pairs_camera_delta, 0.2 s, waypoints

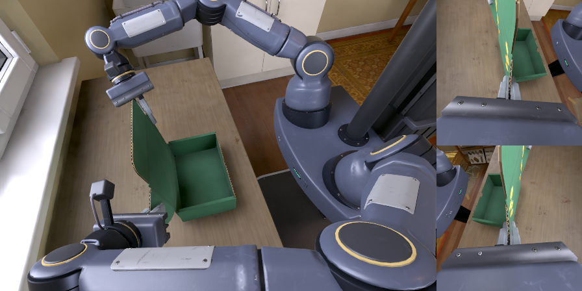R -188 -68 620, 46 84 27, -85 51 -14, 3. L -127 135 467, 17 -10 98, 98 -8 -18, 3. Base. Camera 612, -5 -59 -81

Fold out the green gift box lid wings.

R: position x=+4 y=-3 z=+1 rotation rx=+1.9 ry=+4.4 rz=+6.6 grip=+2 | L: position x=+5 y=+1 z=+0 rotation rx=-1.3 ry=-4.1 rz=-6.9 grip=+2 | base forward=+0 left=+0 turn_left=+0.0
